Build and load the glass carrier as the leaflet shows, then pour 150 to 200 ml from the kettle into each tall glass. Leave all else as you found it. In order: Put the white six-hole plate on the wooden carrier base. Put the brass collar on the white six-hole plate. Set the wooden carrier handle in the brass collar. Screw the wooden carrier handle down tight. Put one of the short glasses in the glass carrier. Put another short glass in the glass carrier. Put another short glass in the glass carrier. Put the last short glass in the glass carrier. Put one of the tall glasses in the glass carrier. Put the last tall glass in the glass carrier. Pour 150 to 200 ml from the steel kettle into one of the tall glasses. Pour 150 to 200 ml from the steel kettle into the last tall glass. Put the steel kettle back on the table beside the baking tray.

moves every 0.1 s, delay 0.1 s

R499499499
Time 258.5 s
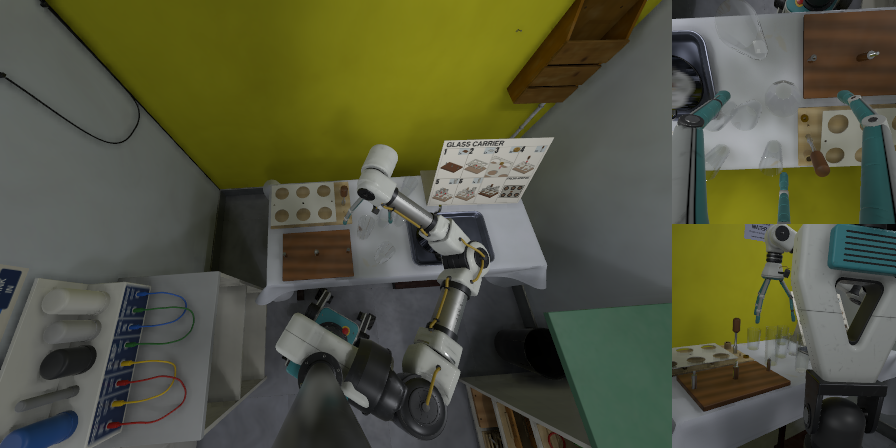C570 R529707340500600500413500550175t500404700i583548700m417548700e591672283

Rt500498499i502501499m498501499
Rt500490495i509505495m491505495
Rt500480489i517510489m483510489
Rt500477486i520512485m480512485
Rt500483489i516509488m484509488
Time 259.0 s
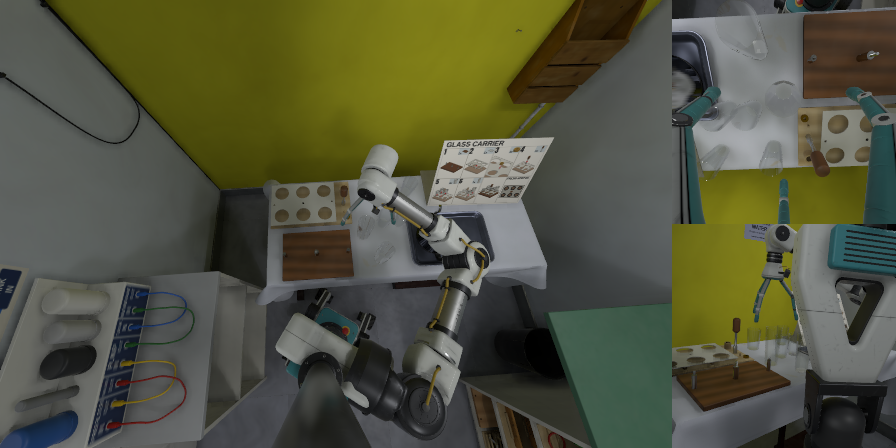C570 R529707340500600500413500550175t500384688i599557689m401557689e591672283

hold
Ri503502497m497502497
R498499500
hold
B499499504
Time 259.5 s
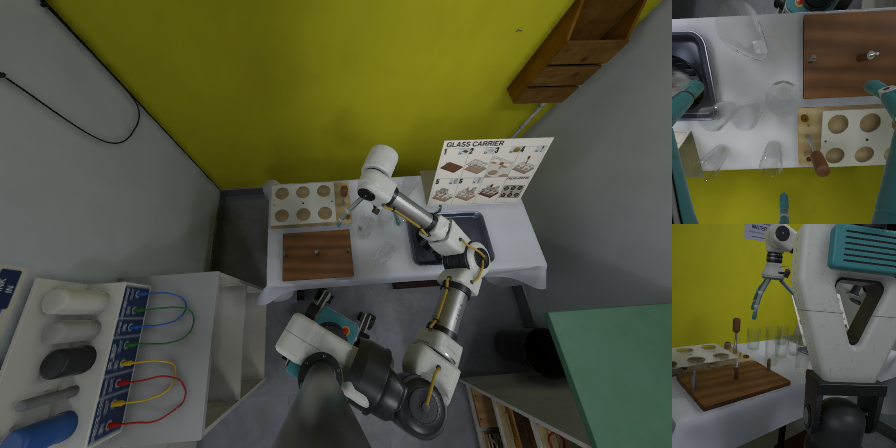C570 R529707340500600500413500550175t500376683i608562682m392562682e591672283

B496497516
B491493531
B487489545
B484487557
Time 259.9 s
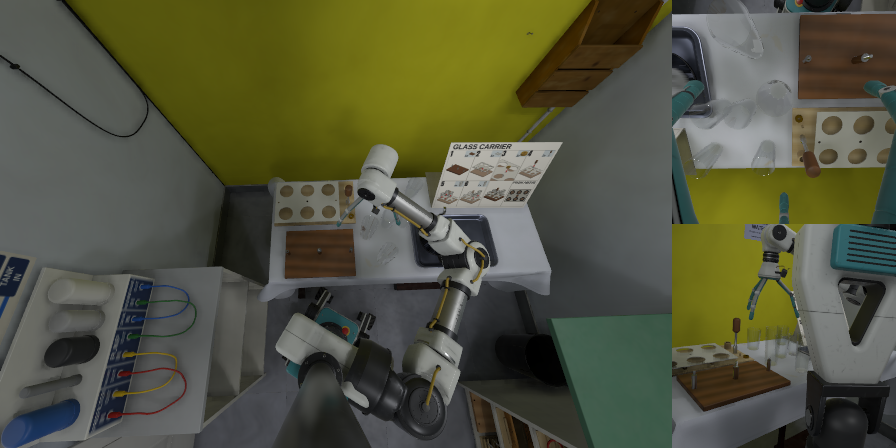C570 R529707340500600500413500550175t500376683i607562682m393562682e591672284

R500499499 B482485566
B481484570
B481483571
B482484569
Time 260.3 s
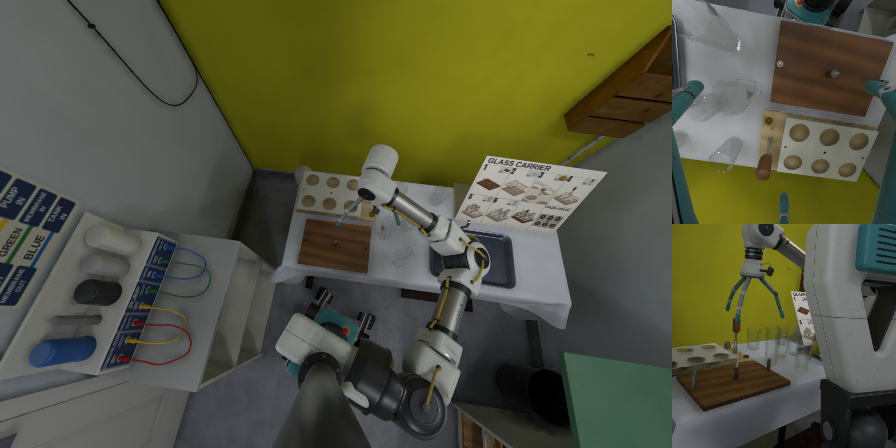C570 R530707340500600500413500550175t500376683i607562682m393562682e590672284

B483486563
B486488552
B489491539
B493495525
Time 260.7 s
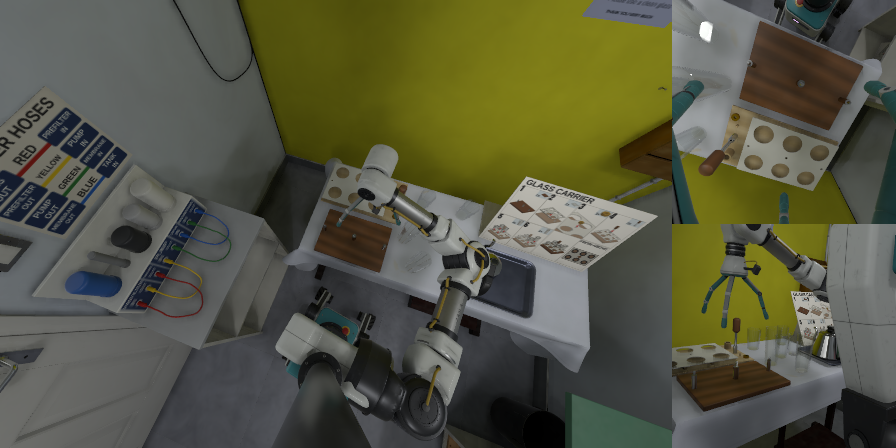C570 R530707340500600500413500550175t500376683i607562682m393562682e591672284

hold
hold
hold
hold
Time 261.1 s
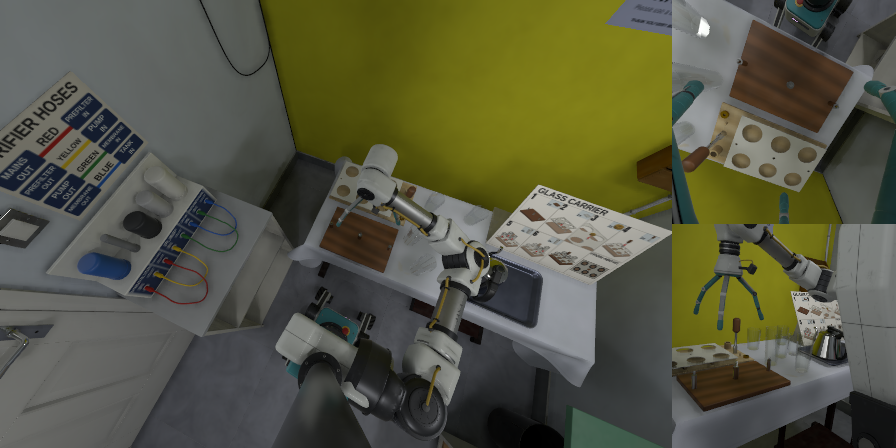C570 R529707340500600500413500550175t500376683i607562682m393562682e591671284

hold
hold
R499501503500504500500t500504502i497498502m503498502e501497500
R500503507500508500500t500510505i491495506m508495506e502492500
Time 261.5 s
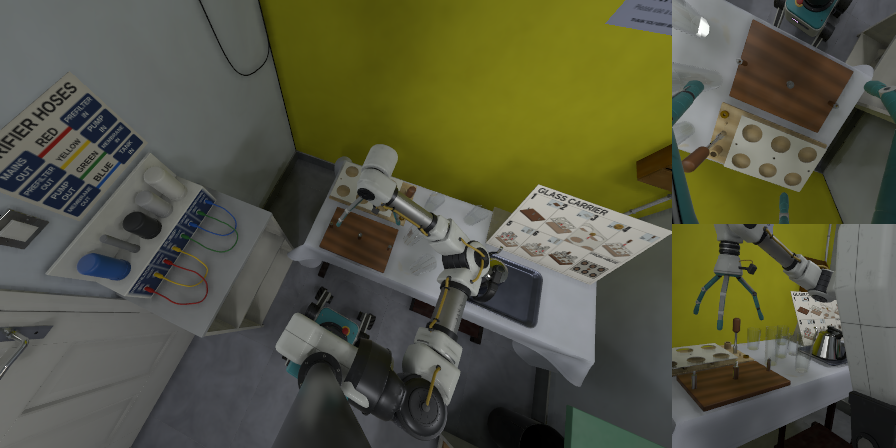C570 R529707340500600500413500550175t500376683i607562682m393562682e591672283

R501506514500514500500t500503502i496497503m504497503e504483500
R502509519500519500500t500513506i481489509m519489509e504475501
R502511523500523500500t500502500i496497503m500500498e503469501
R503512524500524500500t500502500m501500502e501466502
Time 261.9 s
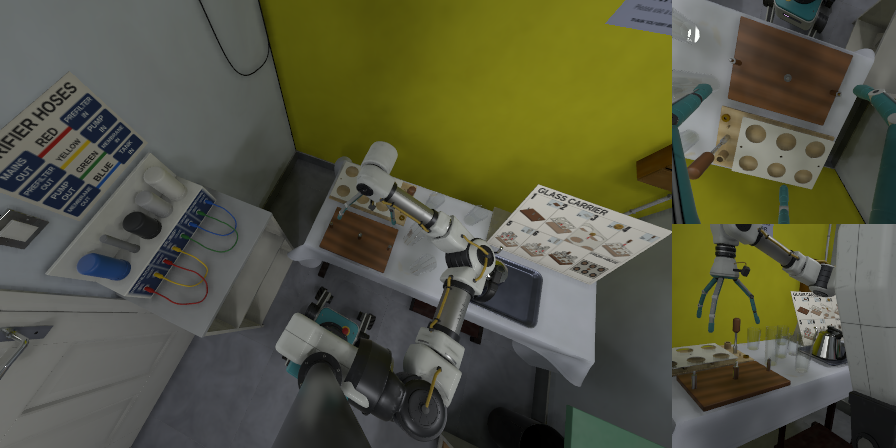C570 R530710346500600500424500565175t500389689i592553691m407553690e592664284

R503512525501525500500t500504502i500501500m500500501e498471503
R503513525501525500500t500521509i478488508m524486510e494483504
R502513525501526500500t500499500i500501500m501499501
R502513525501525500500t500505501i490494504m510494504
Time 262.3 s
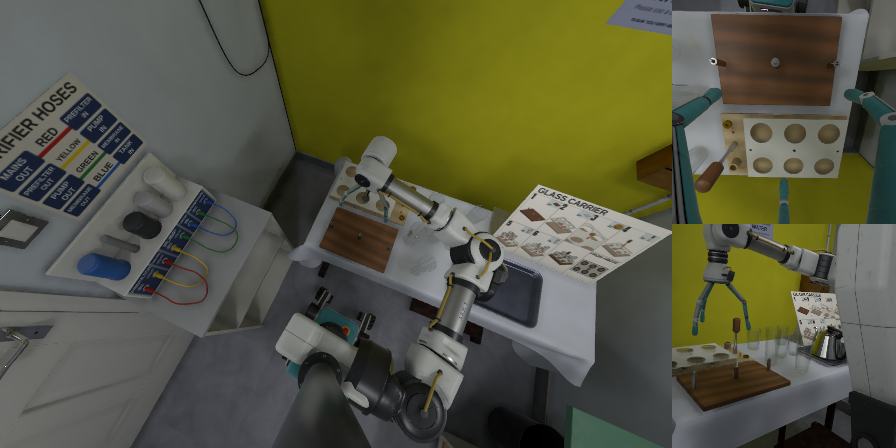C570 R531714353500600500443501582175t500400694i583548695m416548695e591658285

R502512524501525500500t500501503i504502502m497502502
R503512524501525500500t500501502i504502500m496502500
R503512524501525500500t500490496i513507494m488507494
R502512524500525500500
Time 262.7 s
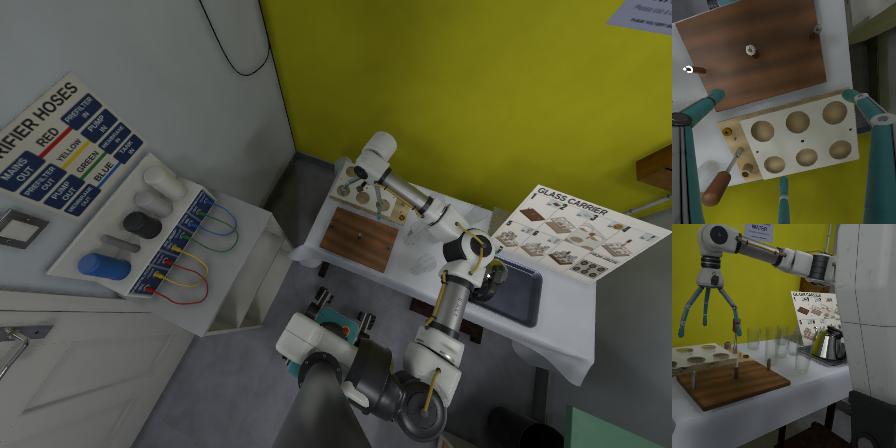C570 R533719361500600500468500595175t500396694i589552695m411551695e587659287

R502512525500525499500m495503496
R501512525500525499500
R502513525501525499500
R502513525501525500500
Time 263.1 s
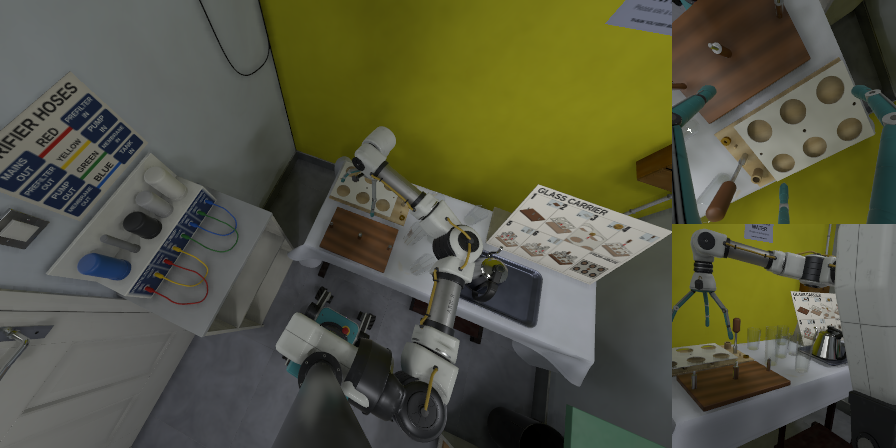C570 R534723369500600499496501600175t500388690i597556690m404555690e581660290

R503513525501525500500
R503513524501525500500e477502509
R503517523501524499500
R503520521501522499500
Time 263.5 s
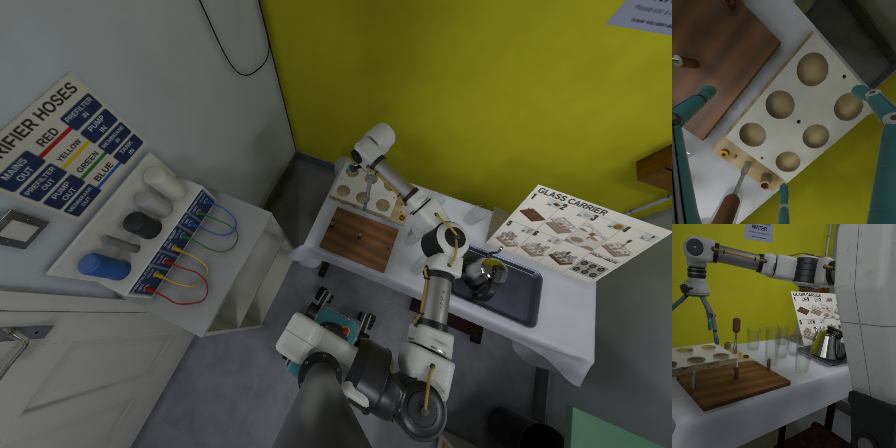C570 R535728378500600499527501596175t500388690i597556690m404555690e572662294

R501523514501515500500
R500523507501509500500
R499517502
R499511500
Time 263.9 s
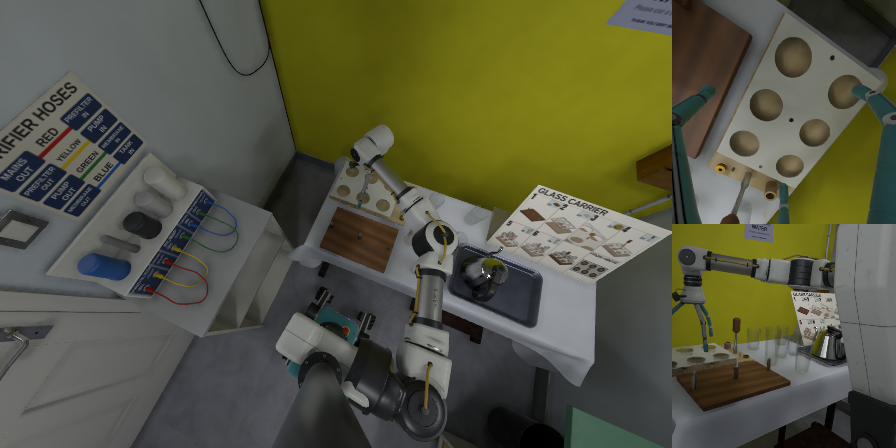C570 R536736382500600500540500592175t500388690i597556690m404555690e568665295

R499505499
R499502499
hold
hold
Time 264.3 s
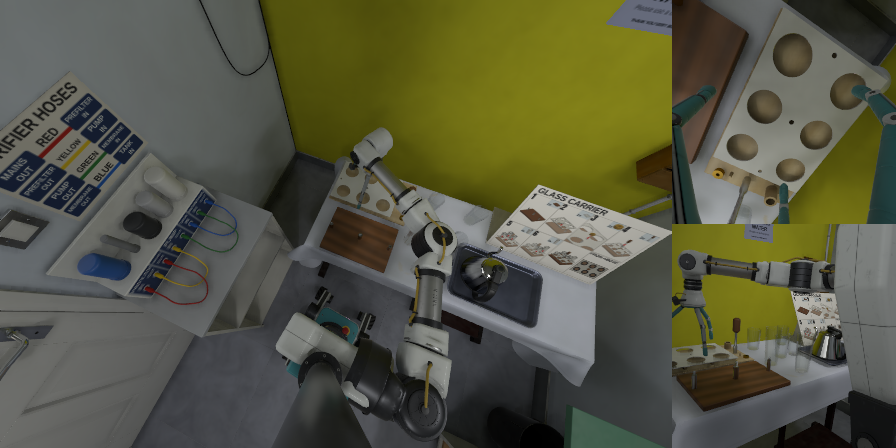C570 R536737382500600500540500592175t500388690i597556690m404555690e569666295

hold
hold
hold
R497498498
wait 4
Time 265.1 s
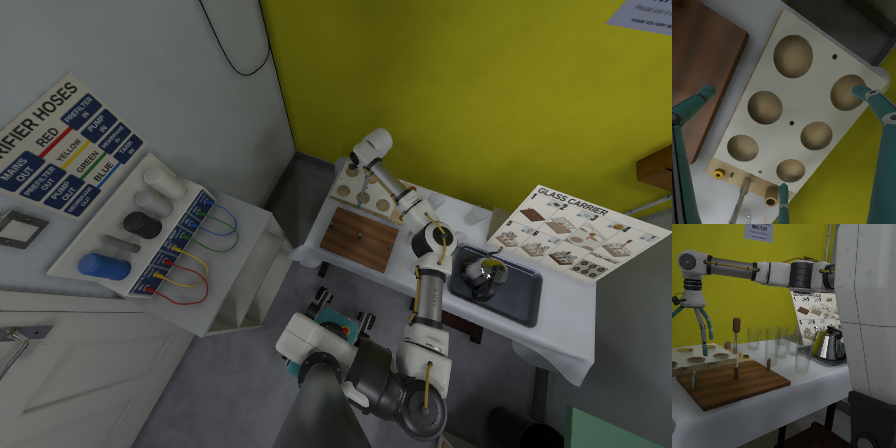C570 R536737382500600500540500592175t500388690i597556690m404555690e569666295

R497507500
R496515501499500500500
R495524502
R496527501
R497523500
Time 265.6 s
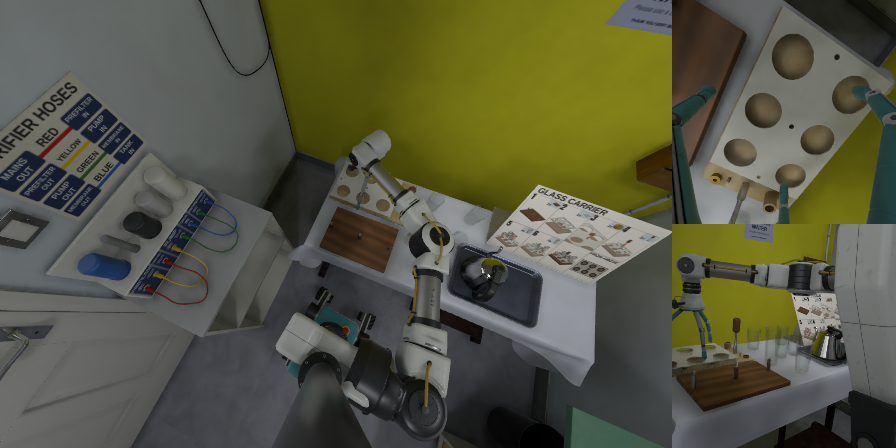C570 R535742382500600499540501592175t500388690i597556690m404555690e566670295

R499515499
R498508499
hold
hold
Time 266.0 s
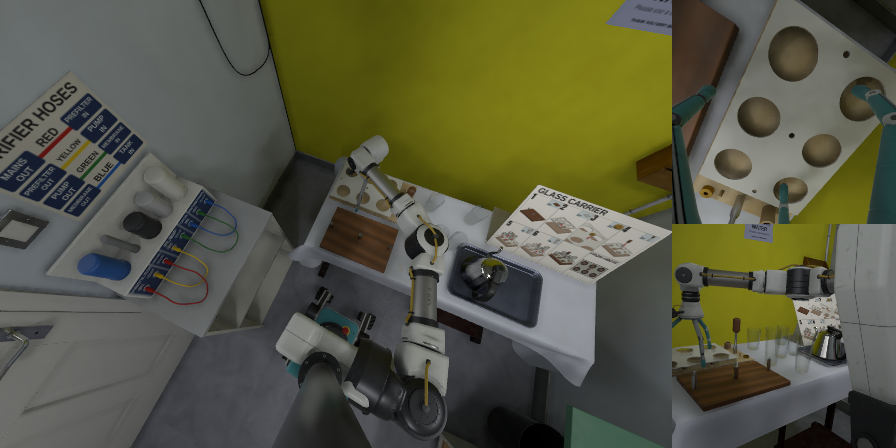C570 R535748382500600499540501592175t500388690i597556690m404555690e565672295

hold
hold
Rt500506504i494497504m504498504
Rt500511508i490494508m509495508
Rt500512508i489494508m510494508
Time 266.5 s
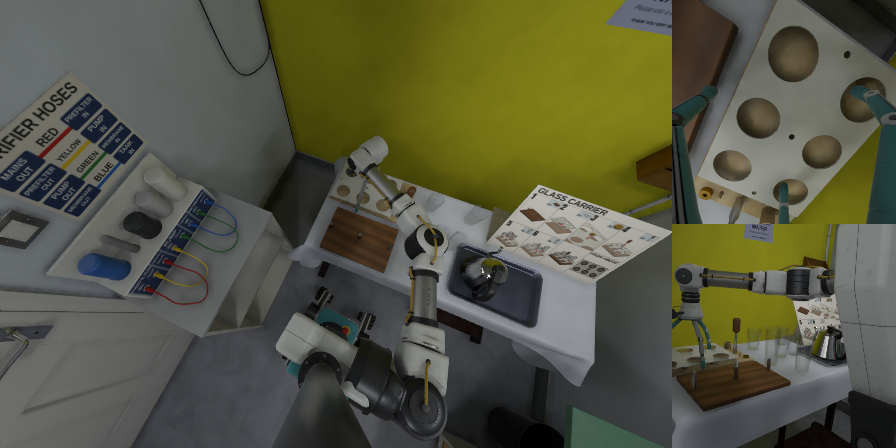C570 R534748382500600499540501592175t500392692i594554692m405555692e565672295

Rt500512506i490494506m512493506
Rt500513503i489493503m513493503
Rt500512501i490494501m501500501
Rt500508500i500500501m497502499
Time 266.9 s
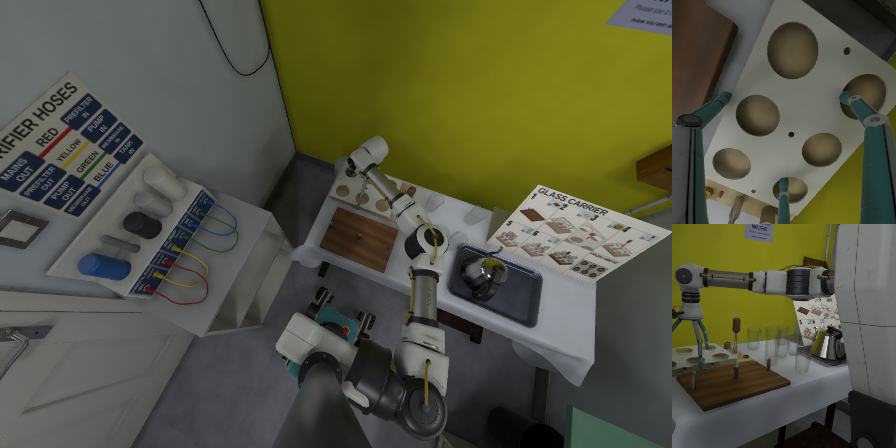C570 R535748382500600499540501592174t500408699i580547699m417549698e565672295

Rt500509503i487492505m518489506
Rt500519506i471481508m535480508
Rt500530506i456472506m545474507
R499499499t500532506i458474506m541476507
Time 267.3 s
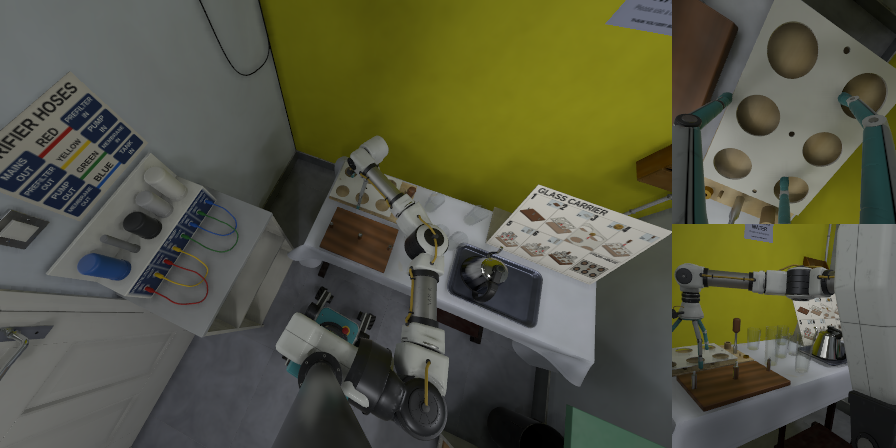C570 R535748382500600499540501592170t500409700i579546700m420548699e565672295

Ri460475506m538475507
R498494499t500531506i461474506
R497485499
R495471499e500483503
R494457499
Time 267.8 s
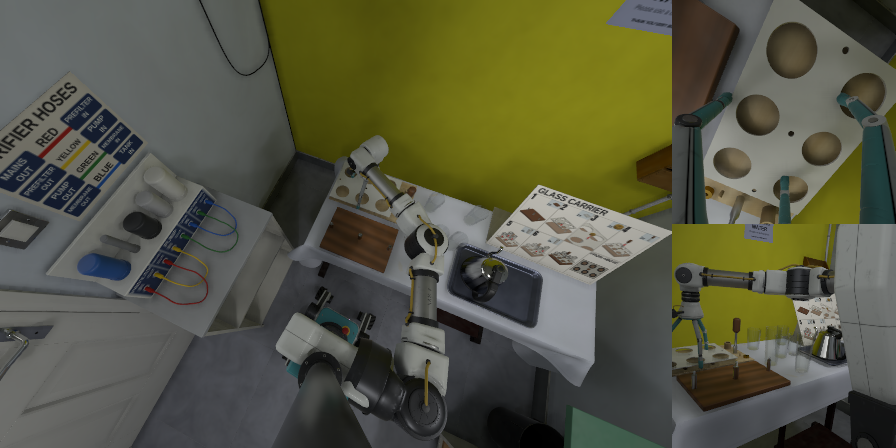C570 R534747382500600499540501592170t500409700i578546700m420548699e565671295

R490450492i462473506m537474507
R485450481
R479459465
R476472450t501532505i463472505m536474506e534495489
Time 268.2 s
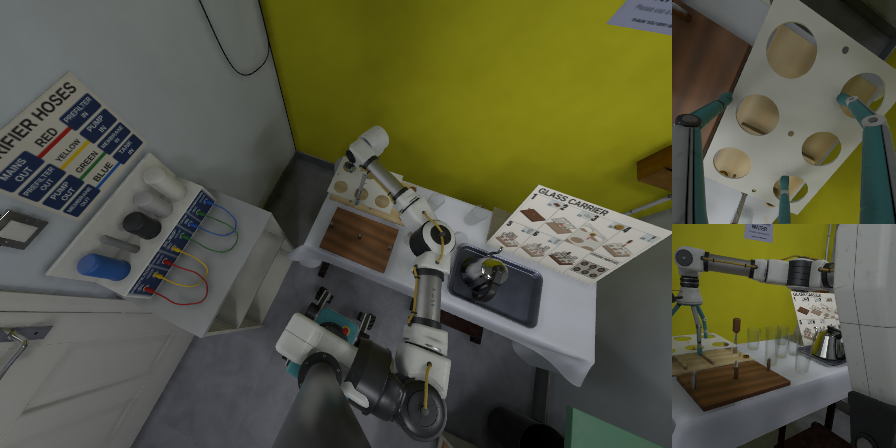C570 R532733380500600499540501592170t500409700i578545700m420547699e568664295

R475484438e539502485
R478492432e540506483
R484496427t501533506i464473505m535475506e540509481
R492498425499500500500e540510478
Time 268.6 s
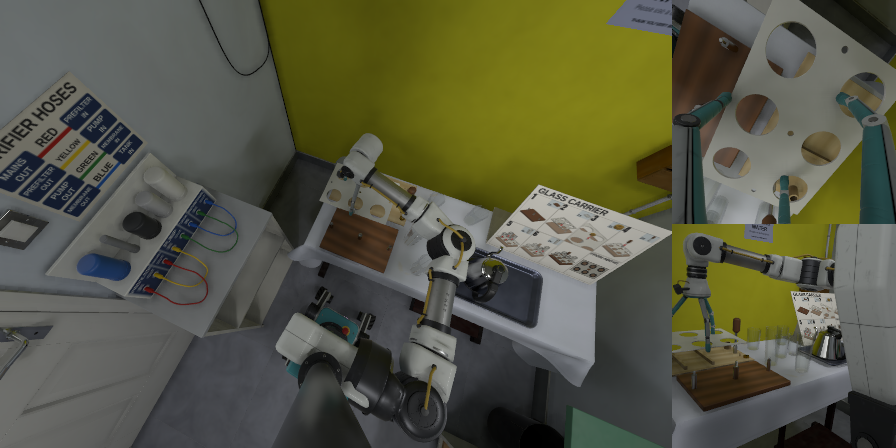C570 R524726363500600500540500592170t500408699i578544700m420547699e580663290

R498499424t501533506i465472505m535475506e540510476
R501500424t501533506m534474506e539509474
R503504430t502533506
R503508440t502534506
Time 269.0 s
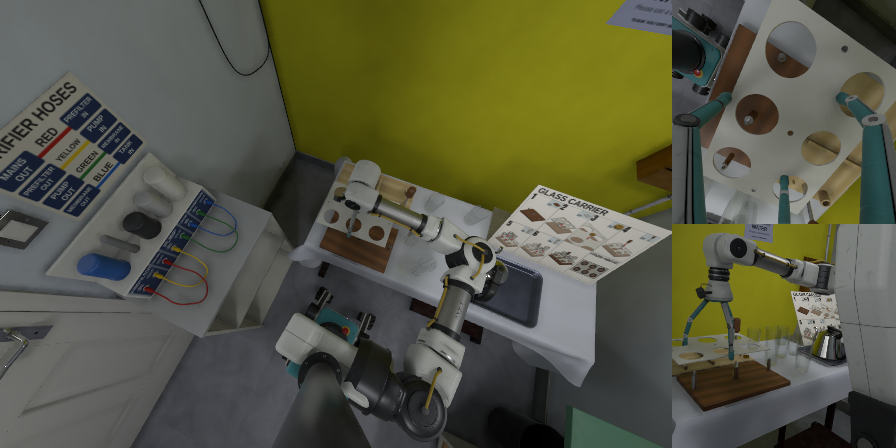C570 R522726336500600501540499592170t500408699i578544700m420546699e596667281

R502512456t502534506m533474506
R501513474t502534506
R500510488t502534506i465472505m532474506
R499506496t502534506
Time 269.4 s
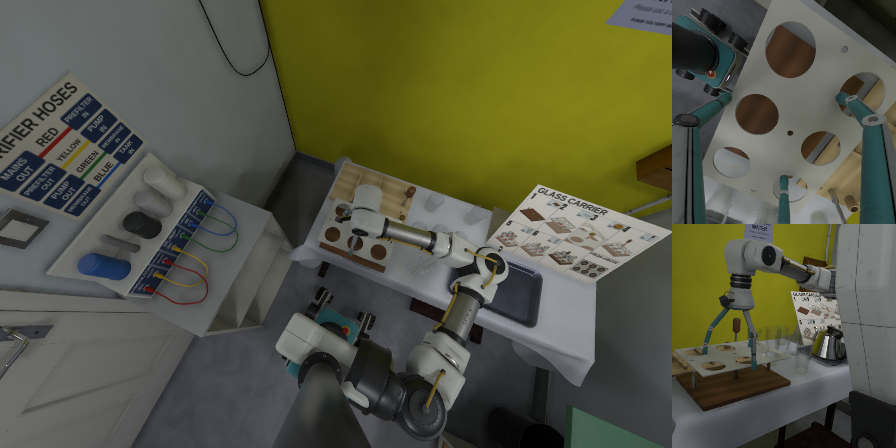C570 R523730323500600500540500592170t500408699i578544700m420546699e601671277

R499502499t502534506m532475506
Rt502534506
Rt502535506i466471505m531475506
Rt502535506
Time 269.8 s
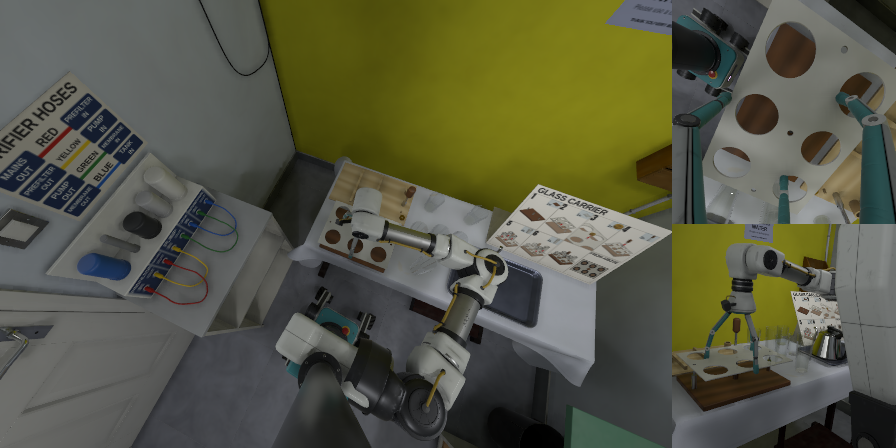C570 R523731323500600499540501592170t500408699i578544700m420546699e601671276

Rt502535506m530475506
Rt502535506
Rt502535506m529475506
Rt502535506
Rt502535506
R501499500500501500500t502535506m528476506
R503501501500501501500t502535506
R503503501t502535506
R502504501t503536506m527476506
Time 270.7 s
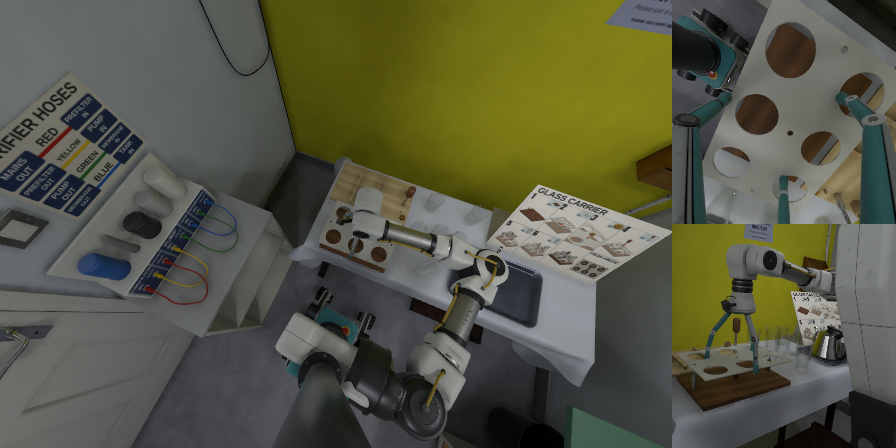C570 R524732323499600499541501591170t500408699i578543701m420546699e602672276

R499504500t503536506i466470505
R498505499t503536506
R498506499t503536506m527476506
R499506499t503536506i467470505m526476506
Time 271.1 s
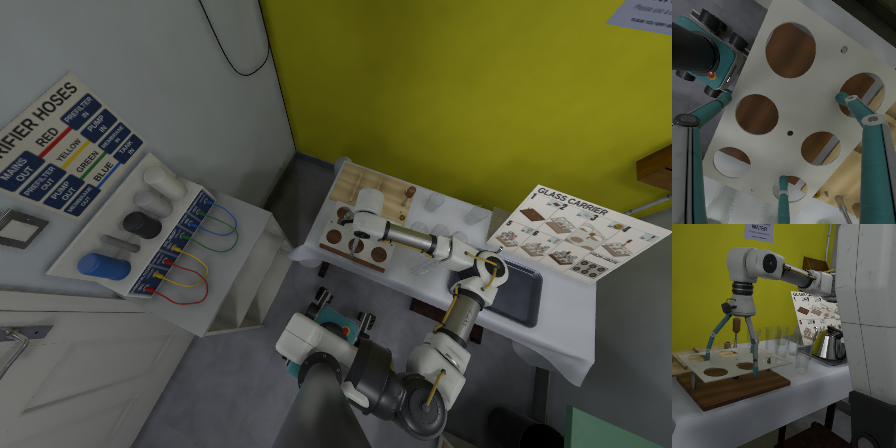C570 R524734323499600499541501591170t500408699i578543701m419546699e602673275

R499506500t503536506
R499506500t503536506
R499506500t503536506m525477506
R499506499t503536506
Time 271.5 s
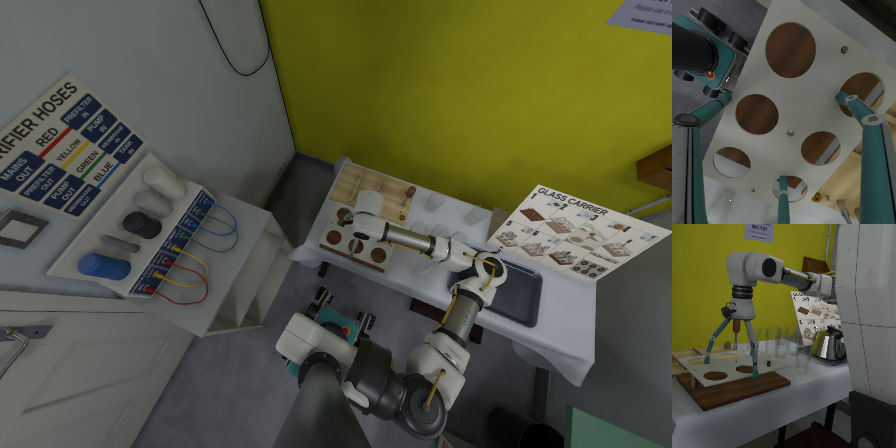C570 R524737323499600499541501591170t500408699i579543700m419546699e602674275

R499506499t503536506
R500505500t503537506m524477506
R500505500t503537506i467470505
R500505500t503537506
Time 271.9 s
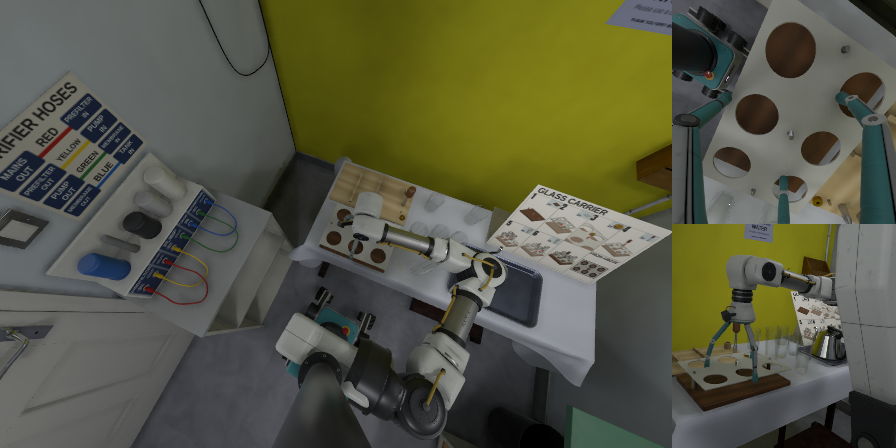C570 R524739323499600499541501591170t500408699i578543700m419546699e602676275

Rt503537507i467469505m523478506
R499498500t503537507
Rt503537507
Rt503537506
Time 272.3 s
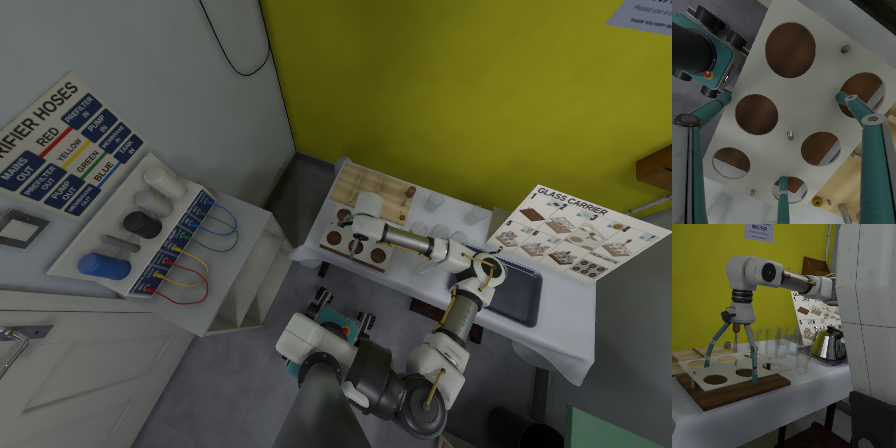C570 R524739324499600499541501591170t500408699i579543701m419545699e602676275

R499499499t503538507
Rt503538507i468470505
Rt503538507m523478506
R499500499t503532506i471477505m520482505
Rt501513504i489489504m508492503
R499499499t500499500i501500500m499500500
R499498499t500499500i501500500m499500500
R499497499t500499500i501500500m499501500
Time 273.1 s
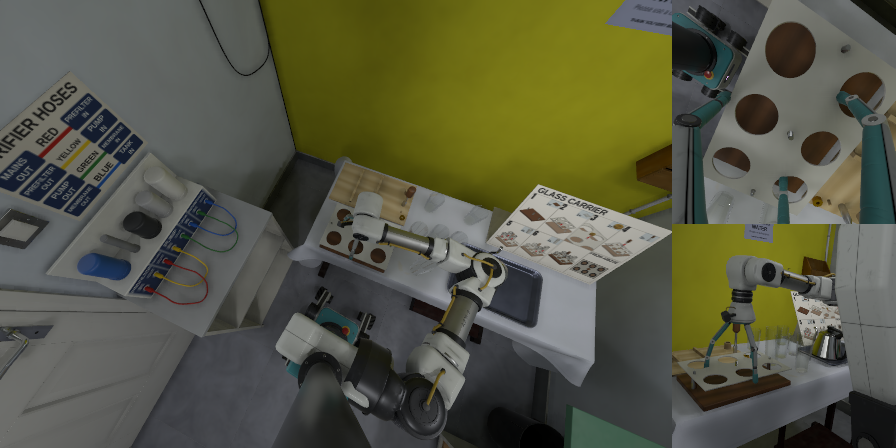C570 R524739323499600499541501591175t500406699i581545700m417547699e602676275

R499491499t500499501i501500501m498501501
R499483499t500496499i503501499m496502499
R499475500t500491496i509506495m493504496
R499471500t500488493i512508492m491506493
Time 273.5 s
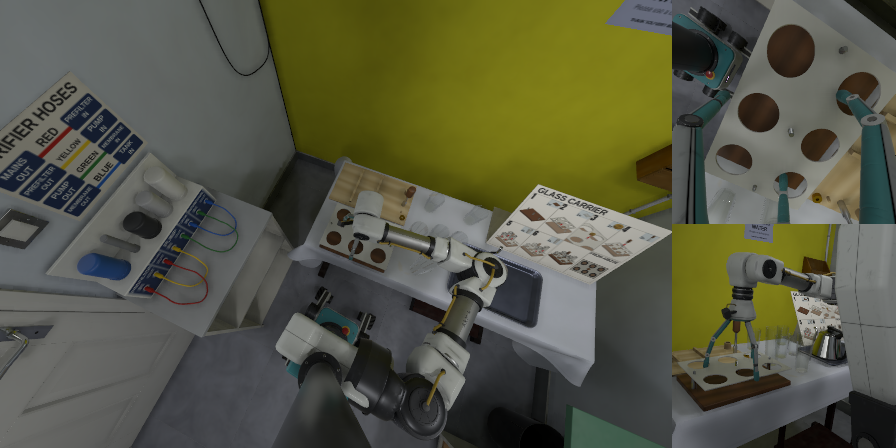C570 R524736323499600499541501591175t500402699i583546700m414548699e602675275

R498476500i509507494
R498485500499500500500m497503497
hold
hold
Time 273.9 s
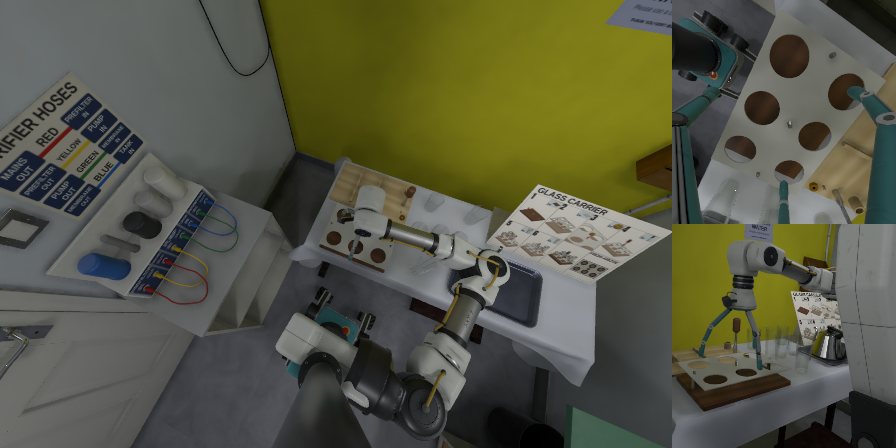C570 R524729323499600499541502591175t500392692i594553693m407554692e602670276

hold
R506492503501499499500t500502501i498499501m500500501
R515486507501498499500t500508505i493496505m505497504e510480494
R532486515501497499500t500512507i489494507m510494507e518473488
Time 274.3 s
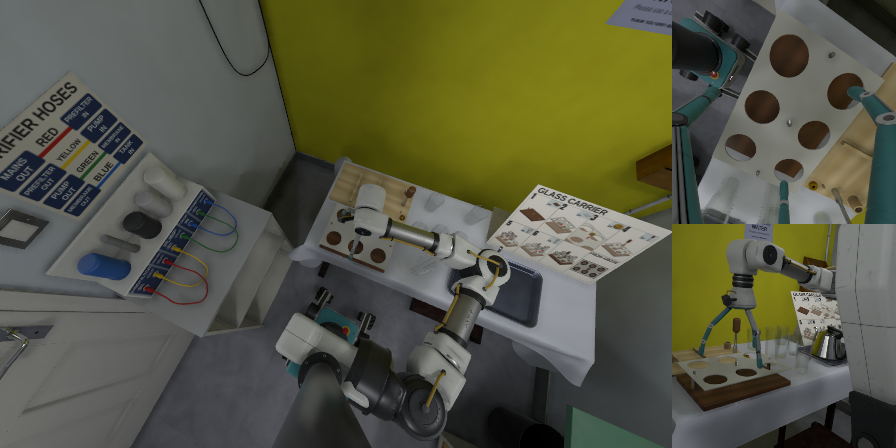C570 R525728324499600499540501591175t500393693i593553693m407554693e602670276

R547491523500495499500t500511505i490494505m511493506e523477482
R557497528500494500500t500511502i489494502m510494503
R560499531500493500500t500511500i490495500m509495501
R561499531500493500500t500512500i489494500m511494500
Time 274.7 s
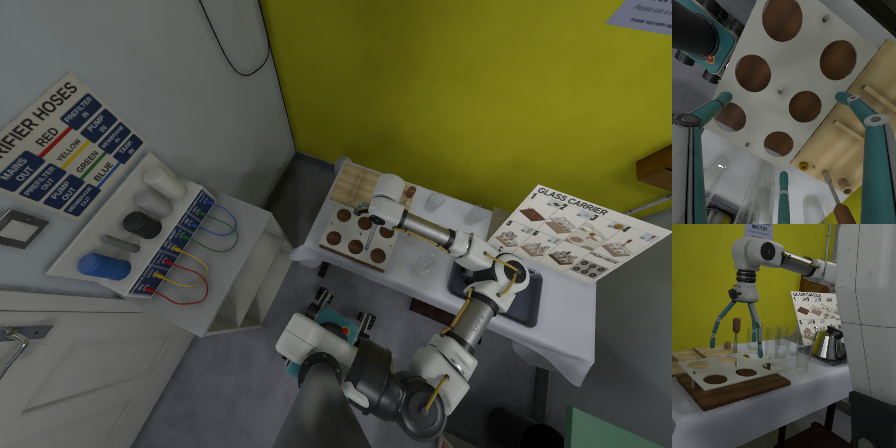C570 R542725332499600499534501594165t500411699i576544699m422545700e609663270

R562499530501493499500t500512500i489494500m510494500
R562500529501493499500t500513500i489494500m510494500
R559504528501493499500t500512500i489494500m510494500
R551515524500494500500t500512500i489494500m510494500
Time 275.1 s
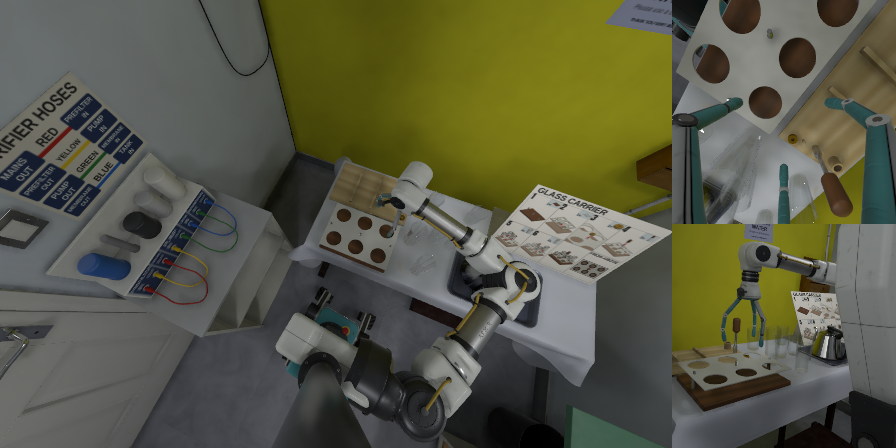C570 R560726341500600499528501596136t500426699i564537699m434538700e612663266

R540526519500495499500t500513500i489494500m510494500e503510495
R527535512t500512500i489494500m510494500e502514496
R515537507501498499500t500512500i489494500m511494500e501516496
R506530503t500512500i489493500m511494500
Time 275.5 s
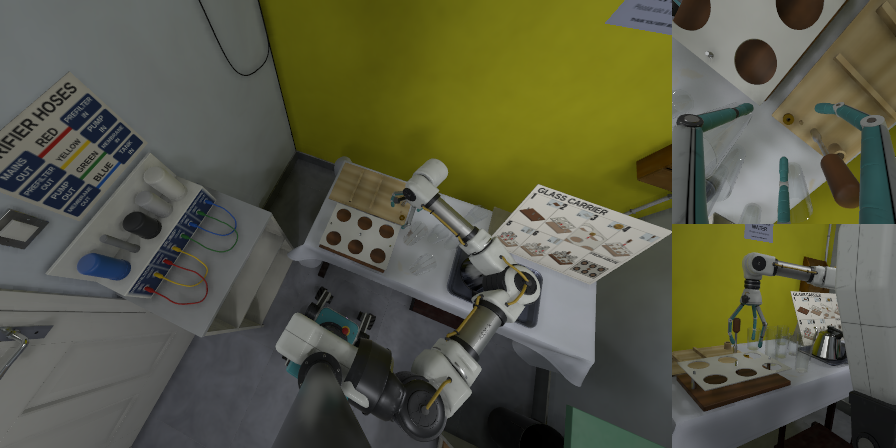C570 R573734346500600499523501597104t500443699i549529699m447530699e613665264

R502520501t500512500i490493500m511494500
R500511500t500512500i490494500m510494500
Rt500512500i490494500m510494500
Rt500512500i490494500m510494500
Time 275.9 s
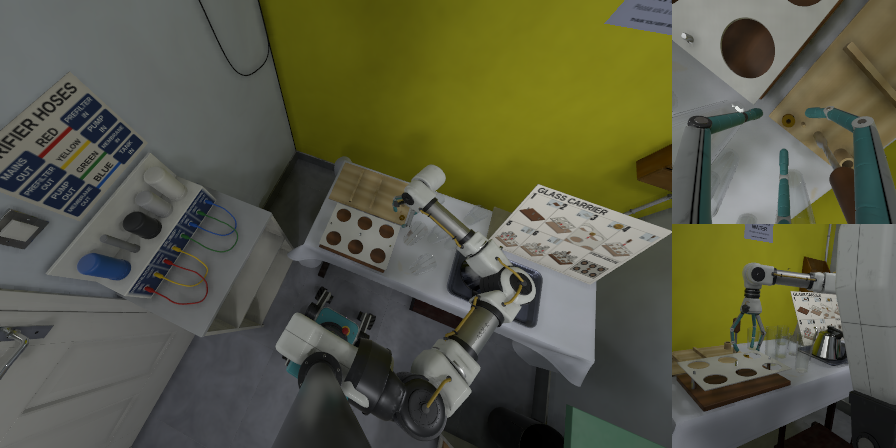C570 R574741347500600499522500598069t500461699i535520699m462522699e613669264

Rt500512500i490494500m510494500
Rt500505500i491495500m510494500
Rt500505500i496498500m504498500
Ri497499500m505498500
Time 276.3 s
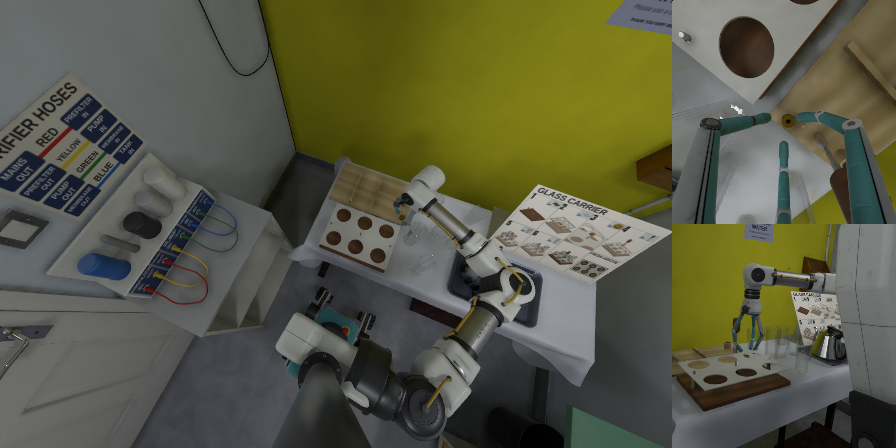C570 R574741347500600500522500598044t500471699i524513699m474515700e613669264

Rt500503499i496498499m504498499
R498500500500499500500t500501500i498499500m502499500
R498501501500497500500t500504499i496497499m504497499
R498503503500496500500t500512497i487492496m514492496
